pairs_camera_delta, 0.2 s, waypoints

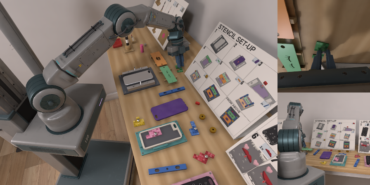R 240 -158 968, 25 85 46, 90 -38 22, 11. Camera 644, -11 -68 -73

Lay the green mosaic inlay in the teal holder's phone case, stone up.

position x=-2 y=-10 z=-11 rotation rx=+0.1 ry=+0.0 rz=+0.0 grip=-11
